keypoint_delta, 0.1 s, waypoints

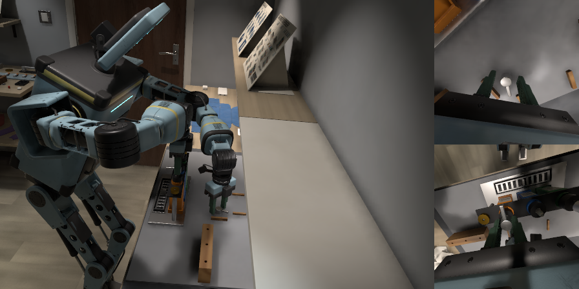R -81 634 1001, 1 100 0, 2 0 100, 23. L 71 803 1017, -1 100 -1, 74 1 68, 46. Base. Camera 831, 4 47 88, 100 -8 0

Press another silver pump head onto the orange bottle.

R501509500499500523498500477 L502504500 B500500500
